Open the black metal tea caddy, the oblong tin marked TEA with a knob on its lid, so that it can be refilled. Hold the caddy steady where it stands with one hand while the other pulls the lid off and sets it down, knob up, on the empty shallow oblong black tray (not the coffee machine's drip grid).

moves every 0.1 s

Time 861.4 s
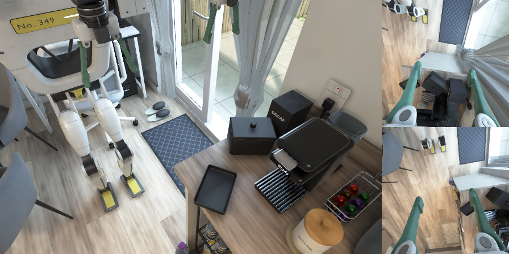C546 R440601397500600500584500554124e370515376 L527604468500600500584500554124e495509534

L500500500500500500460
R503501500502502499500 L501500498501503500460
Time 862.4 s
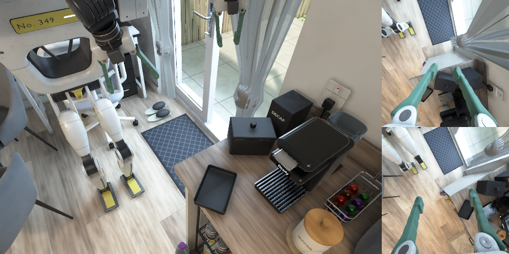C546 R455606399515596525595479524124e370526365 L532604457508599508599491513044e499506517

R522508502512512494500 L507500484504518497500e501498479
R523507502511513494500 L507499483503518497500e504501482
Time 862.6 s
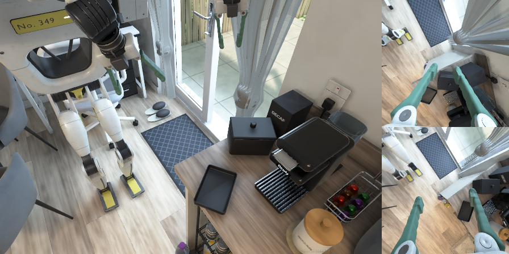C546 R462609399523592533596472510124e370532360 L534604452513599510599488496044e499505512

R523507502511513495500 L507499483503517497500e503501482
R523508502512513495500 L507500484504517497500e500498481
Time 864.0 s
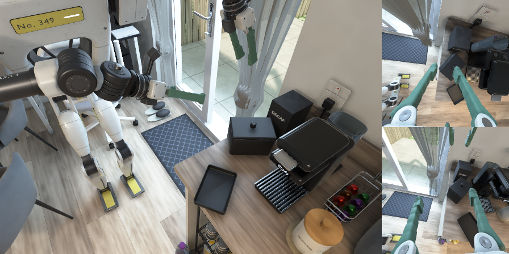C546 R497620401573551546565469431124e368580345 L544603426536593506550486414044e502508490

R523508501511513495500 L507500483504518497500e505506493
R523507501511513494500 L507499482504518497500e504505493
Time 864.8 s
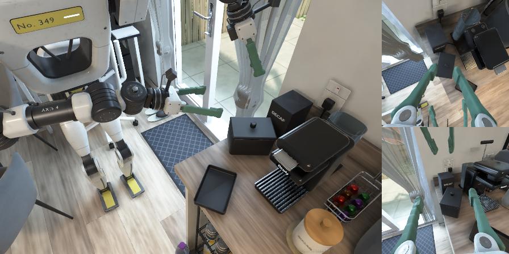C546 R517626401593526527530492405124e373607355 L550602411544590494496495400044e505513485

R520507500510512495500 L505499484503516497500e502504497
R517505500509510495500 L505499487503514497500e502503498
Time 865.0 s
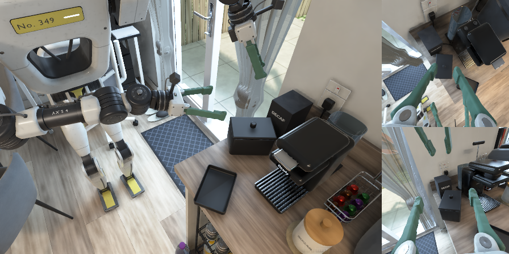C546 R521627401595522522523497403124e375613359 L551602408545589492487497401044e505514484

R513505500507508496500 L504500490502511498500
R509502500504506497500 L502499493501507499500
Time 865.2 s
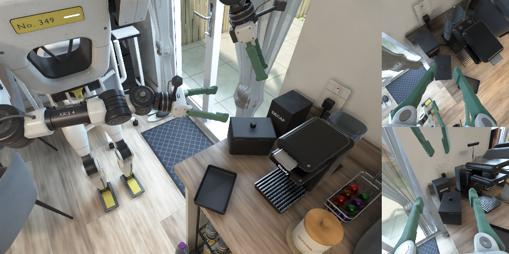C546 R524628401597518516516502401124e376617363 L552602405545588489477500403044e506514483

L501501498
L500500499
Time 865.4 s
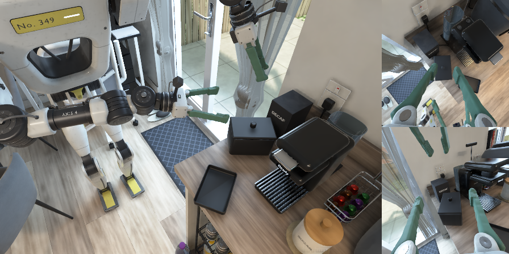C546 R525629401597517515514503401124e377618364 L552602405545588489476500403044e506514483

R499500500500500500500
hold
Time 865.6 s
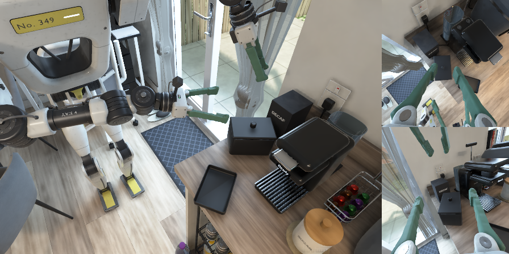C546 R525629401597517515514503401124e376618364 L552602405545588489476500403044e506514483

R500503500 L500503500
R500509500e501508498 L501510500e502508500
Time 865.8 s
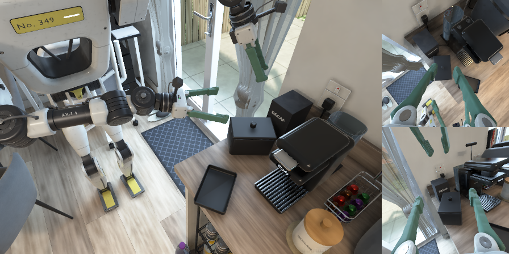C546 R525629401597517515514503401124e376618364 L552602405545588489476500403044e506514483

R500516500501500501500e502516495 L501517500e503515499
R500522500e502523494 L500522500501501501500e502519498
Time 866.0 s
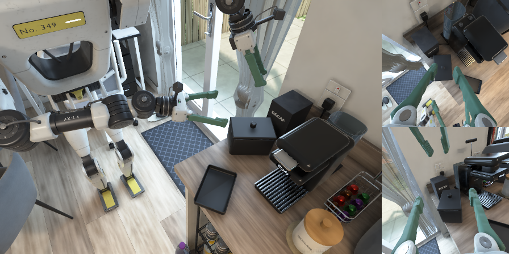C546 R524634401597518515514504401124e377622363 L552607405545589489476500403044e506518482

R501523500e502525495 L500523499e501518499
R500526500e501526496 L500526500500500500500e501520498
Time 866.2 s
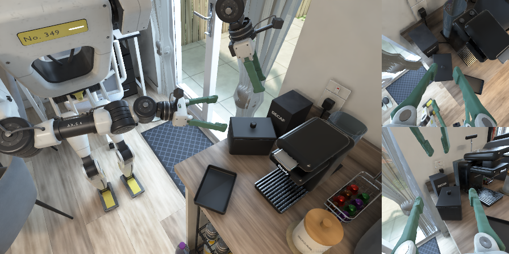C546 R525639401597518515514504401124e377628362 L552612405544589489475501403044e507522482

R500522500e501524496 L500522501e501519499
R500519500e501522496 L500518500e500518500
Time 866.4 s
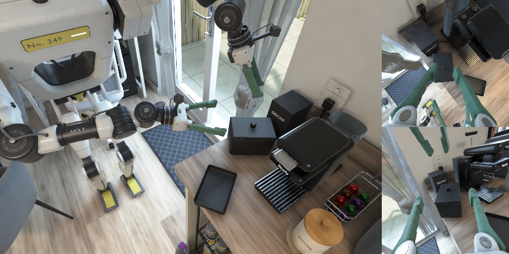C546 R525645401597518515514504401124e377633362 L552618405545589489475501403044e507526482

R500518500e501522496 L500518500e500517500
R500519500e501522497 L500520500e500518500
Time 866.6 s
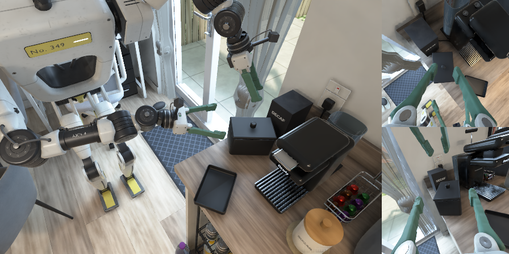C546 R525650401597518515514504401124e378638361 L552623405545589489475501403044e507530482

R500519500e501522497 L500519500e500518500
R500519500e501521497 L500519500e500518500
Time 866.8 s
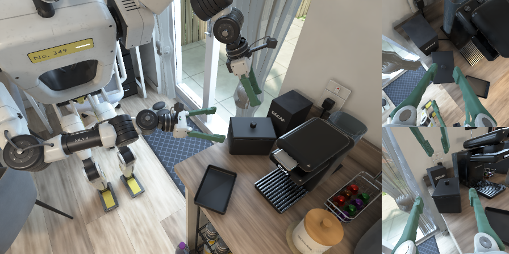C546 R525653401597518515514504401124e378643360 L552626405545589489475501403044e507534482

R500518500e501521497 L500518500e500517500
R500519500e501521498 L500519500e500517500
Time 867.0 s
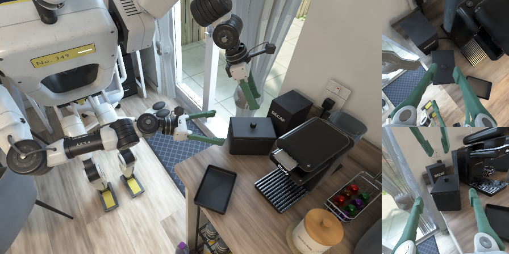C546 R525658401597518515514504401124e378648359 L552631405545589489475501403044e507538482

R500519500e501521498 L500519500e500517500
R500519500e501520498 L500520500e500517500
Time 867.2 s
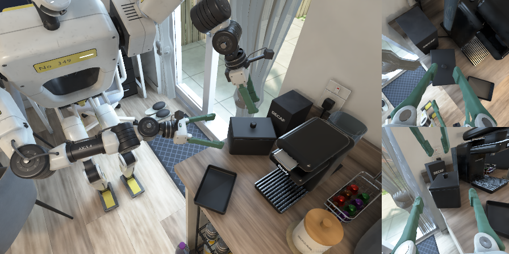C546 R525661401597518515514504401124e378652359 L552635405545589489475501403044e507542482

R501519500499500499500e501520497 L500519500e500517500
R500517500e501520497 L500516500499500499500e500517501
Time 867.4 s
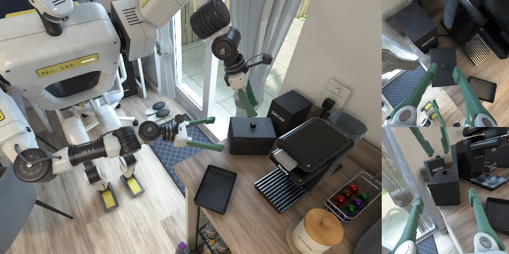C546 R525667401597517515514503401124e379657358 L552640405545589489475500403044e507546482

R500512500e501517496 L500512501e499515502
R500505500e501509497 L499506501e499508502
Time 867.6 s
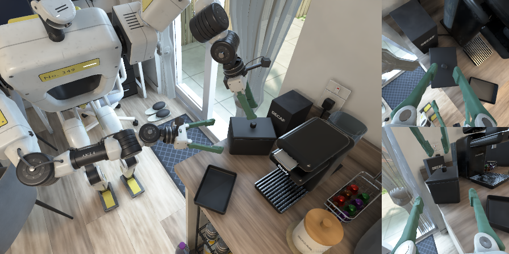C546 R525669401597517515514503401124e379661358 L552642405546588488475500403044e507549482

hold
R500500500 L500499499
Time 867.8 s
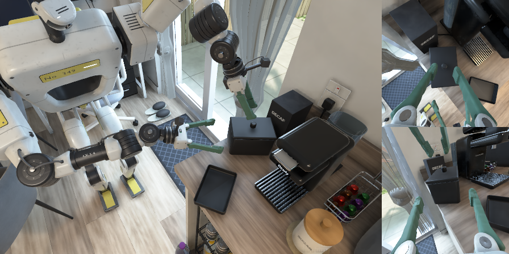C546 R525668401597517515514503401124e379661357 L552642405546588488475500403044e507549483

hold
hold
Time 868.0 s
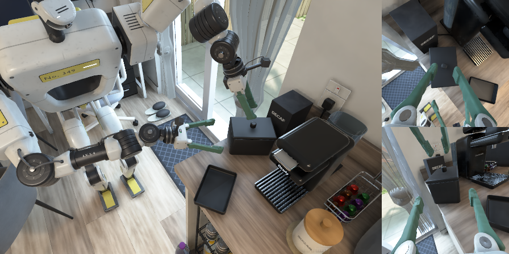C546 R525669401597517515514503401124e379661357 L552642405546588488475500403044e507549482

hold
R507506502 L503507500e507508499
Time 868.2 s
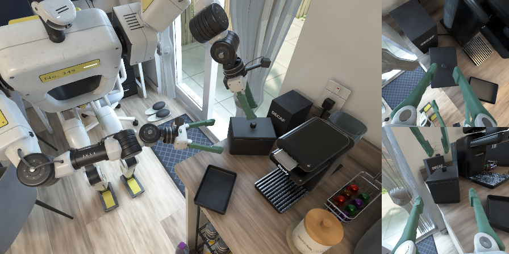C546 R525669401597517515514503401124e379661357 L552642405546588488475500403044e507549482

R515510503 L506514500e515516499
R523512505 L510520499e518521498
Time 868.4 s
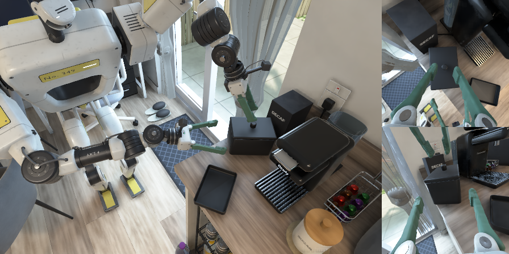C546 R529671402597517515515503401124e381661360 L554645405546588488475500403044e510553482

R528511506 L511523498e518522497
R528508507 L508522499e513517497
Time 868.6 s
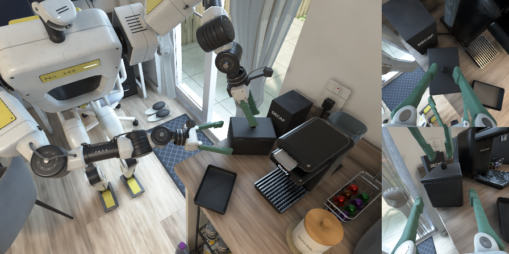C546 R536674404597517515515503401124e386660365 L556651404545588489475500403044e514558482

R525503506500500500500 L505518499500500500500e508511496
R518501504 L503514500
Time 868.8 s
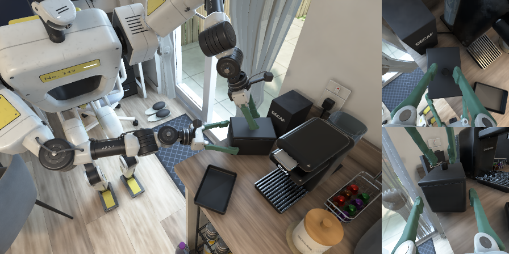C546 R541674405597517515515503401124e391659370 L557654404545588489475500403044e516560481

R513500503 L502510500
L501506500
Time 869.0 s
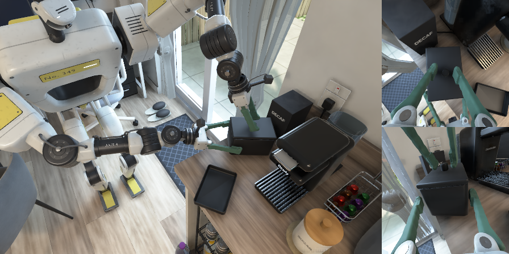C546 R543674405597517515515503401124e393657373 L558656404545588489475500403044e517561480

L500502500
R500500499
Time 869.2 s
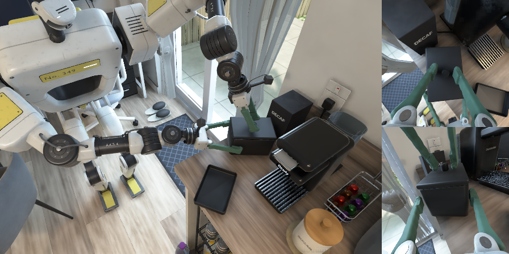C546 R543674405597517515515503401124e394657373 L558657404545588489475500403044e517561480

R500500500500500500471
hold
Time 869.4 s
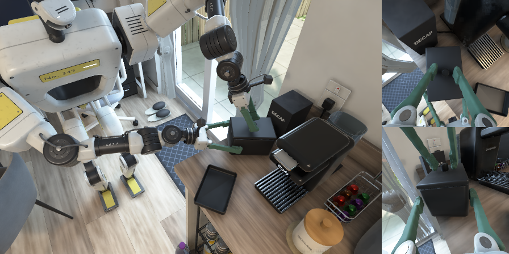C546 R543674405597517515515503401121e394657374 L558657404545588489475500403044e517561480

hold
hold
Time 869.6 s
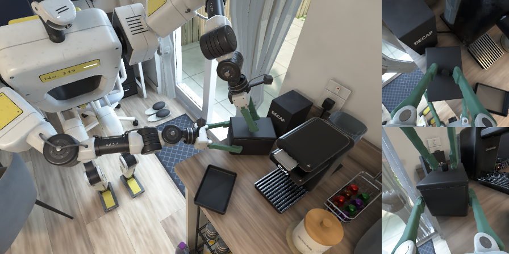C546 R543674405597517515515503401117e394657373 L558657404545588489475500403044e517561480

hold
hold
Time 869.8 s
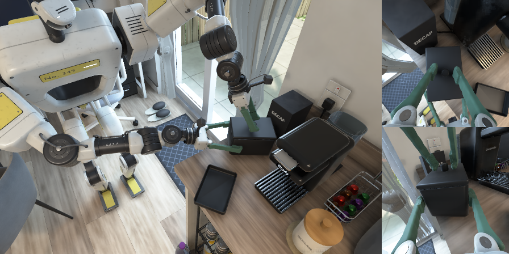C546 R543674405597517515515503401116e394657373 L558657404545588489475500403044e517561480

L500500500500500500464
hold
hold
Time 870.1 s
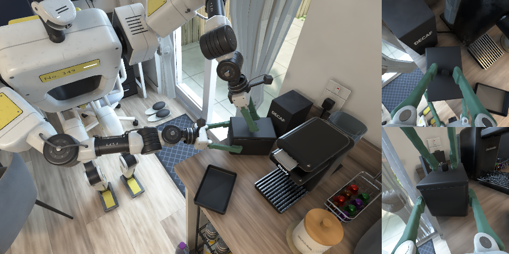C546 R543674405597517515515503401116e394657373 L558657404545588489475500403041e517561480

hold
hold
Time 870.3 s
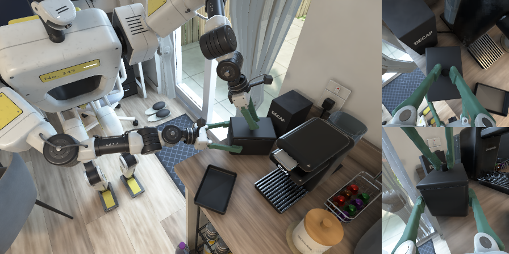C546 R543674405597517515515503401116e394657373 L558656404545588489475500403020e517561480

hold
hold
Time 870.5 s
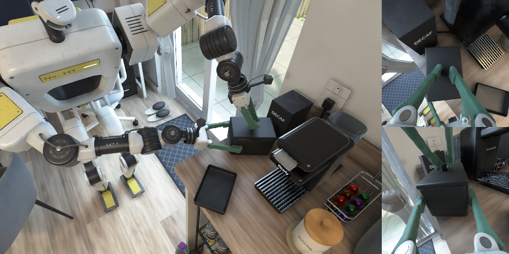C546 R543674405597517515515503401116e394657373 L558657404545588489475500403019e517561480

hold
hold
hold
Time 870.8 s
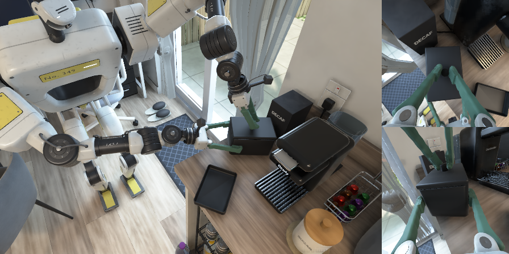C546 R543674405597517515515503401116e394657373 L558657404545588489475500403019e517561480

L500494500
L500487499
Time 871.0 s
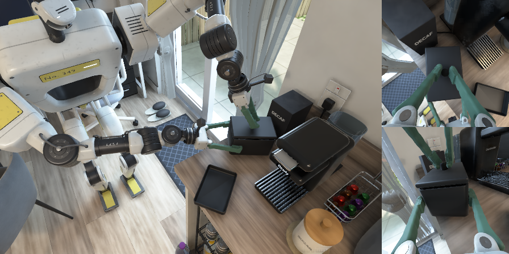C546 R543674405597517515515503401116e394657373 L558655404545588489475500403019e516561480

L497481496500503500500
L492480492500506500500
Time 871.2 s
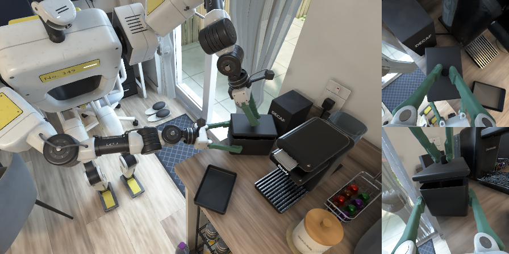C546 R543674405597517515515503401116e394657373 L557650403545588487472500404019e515559481

L487485486500511500500
L482492481500515500500e502502503
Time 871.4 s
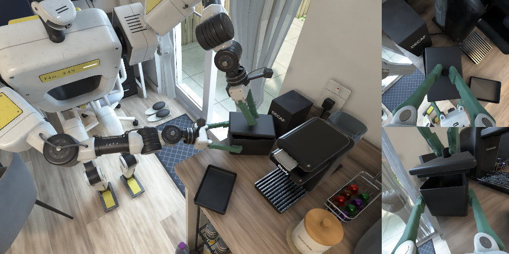C546 R543674405597517515515503401116e394657373 L553648399544588483463500407019e514557482

L480497477500517500500e507509501
L480500475500518500500e505507498
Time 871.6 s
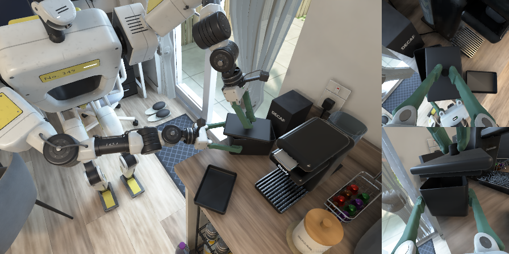C546 R543674405597517515515503401116e394657373 L549647394541588478451501413019e515559482

L480500473500518500500e504506496
L479500472500518500500e506510495
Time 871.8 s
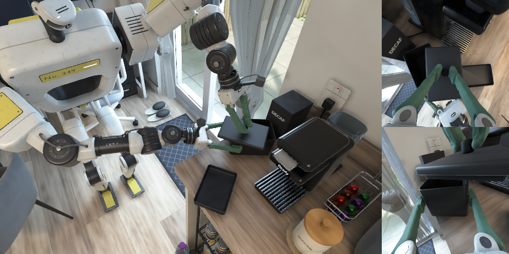C546 R543674405597517515515503401116e394657373 L544647388538588473440501420019e516560481

L479502472500518501500e505509493
L479503472499518501500e502505492
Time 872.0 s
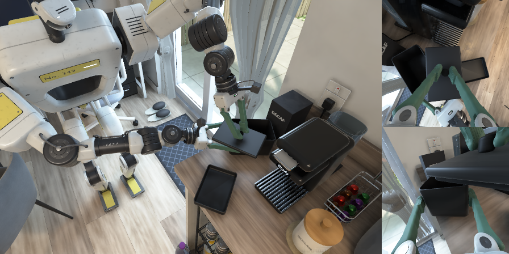C546 R543674405597517515515503401116e394657373 L540648382533589468429501429019e517562479

L478502471499518500500e500503491
L478503472500518500500
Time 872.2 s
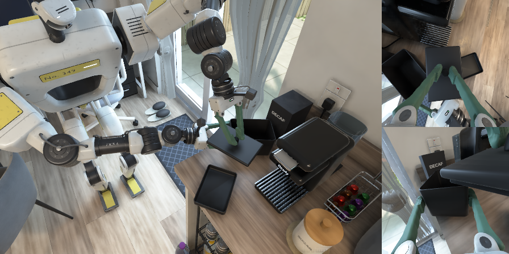C546 R543674405597517515515503401116e394657373 L536648377530588464422501437019e517563476

L480503473500518500500
L481503474499518500500e504510490
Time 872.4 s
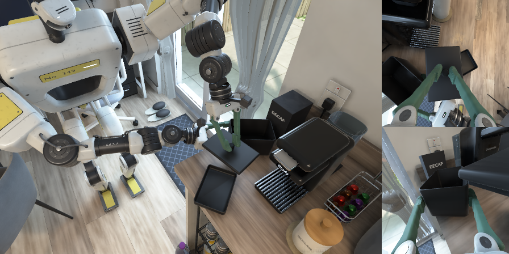C546 R543674405597517515515503401116e394657373 L530649370523589460413501451019e516563473

L482504476499518500500e507514491
L484504478499517501500e505512491
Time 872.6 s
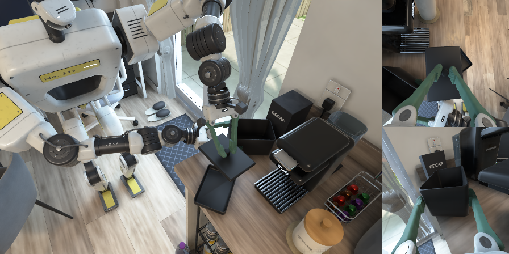C546 R543674405597517515515503401116e394657373 L526650364518588457407501464019e518566471

L485505479499517501500e502508491
L487506482500518500500e501507491
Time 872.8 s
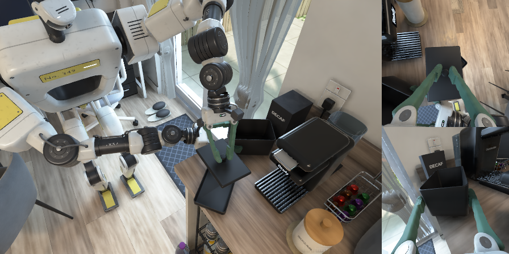C546 R543674405597517515515503401116e394657373 L524651361513588455404500473019e518568469

L489507485500518500500
L492507487499518500500
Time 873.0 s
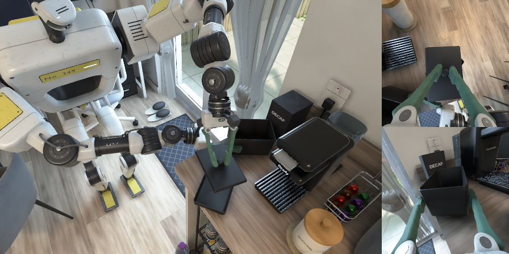C546 R543674405597517515515503401116e394657373 L521653357505589454400501490019e518570467

L494508490499518500500
L496509493500518500500
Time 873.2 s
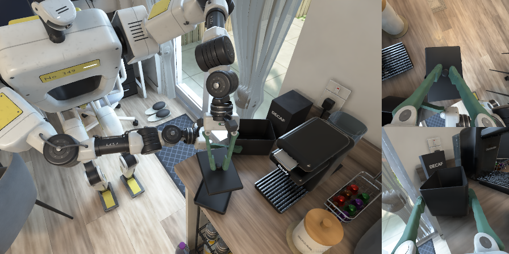C546 R543674405597517515515503401116e394657373 L520654355500588453400501501019e519571465

L498509495500517500500
L499510497500517500500
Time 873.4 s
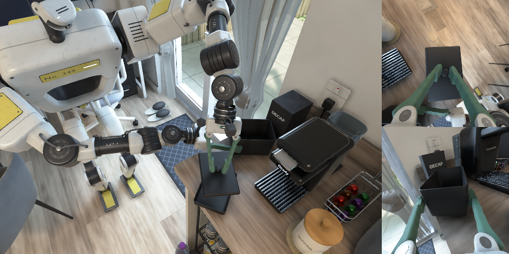C546 R543674405597517515515503401116e394657373 L519657354493589454401501517019e519572464

L500510498500518500500
L501509498499518500500
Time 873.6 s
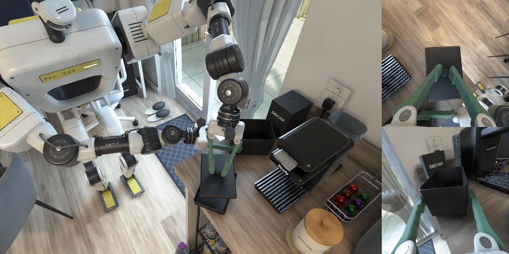C546 R543674405597517515515503401116e394657373 L519659353486588456405501531019e519574463

L501509499500517501500
L500508499500516501500e502512490
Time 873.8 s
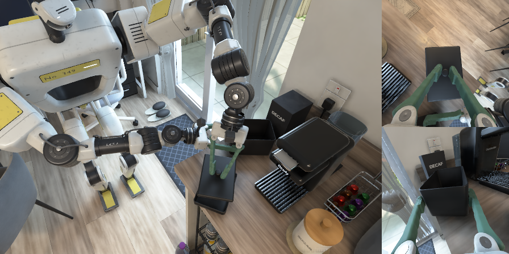C546 R543674405597517515515503401116e394657373 L519661353481588457408500540019e519575461

L500509499500515500500e505517492
L500511500500512500500e505518492
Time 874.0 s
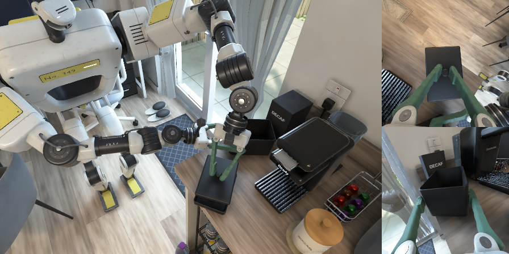C546 R543674405597517515515503401116e394657373 L519663353475588460415500553019e520579459

L500513500500507500500e504515494
L500515500500504499500
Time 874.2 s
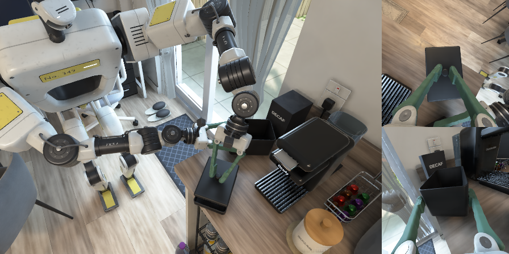C546 R543674405597517515515503401116e394657373 L519666353474588461418500557019e521582457

L501510500
L500503500500500500500
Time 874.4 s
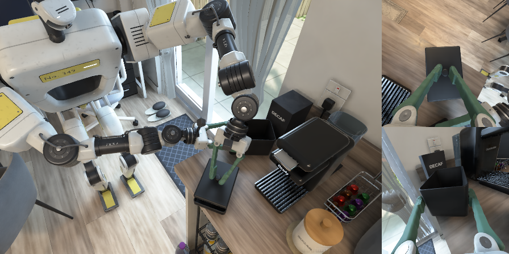C546 R543674405597517515515503401116e394657373 L519668353474588461418501557019e521583457

hold
hold
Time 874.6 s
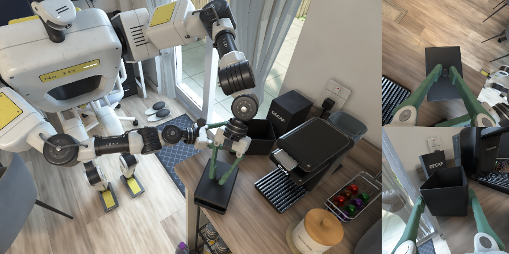C546 R543674405597518515515503401116e394657373 L519668353474588461418501557019e521584457

L500505500
L500511500
